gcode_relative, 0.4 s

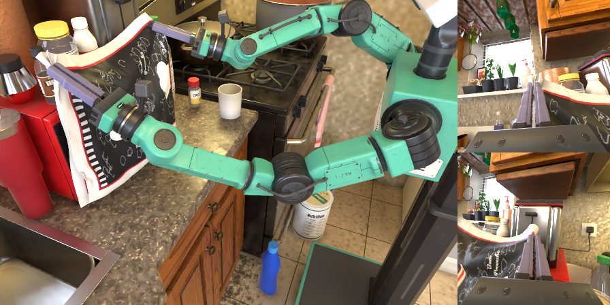R 707 118 343, 89 33 31, 35 -94 0, 2. L 707 446 361, 85 7 52, 9 -100 -1, 4. Camera 203 842 622, 31 -72 -62, -92 -39 0

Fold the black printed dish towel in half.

T1 G91 G1 X-1.4 Y0.2 Z0.6 A0.0 B0.0 C0.0 S0.0
T2 G91 G1 X-0.8 Y-0.6 Z0.3 A0.1 B-0.5 C-0.1 S5.2
